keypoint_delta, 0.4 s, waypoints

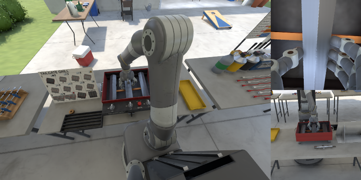R -66 648 508, 1 100 0, -99 1 -13, 51, tips 0 -38 175, 30 36 178, 0 36 178, -30 37 178. Base. Head -15 55. Camera 774, 0 82 57, 100 0 0

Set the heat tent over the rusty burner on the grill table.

R500494500485500498515500502t500513497i500492499m500492499r500493499 B500500500 E499500
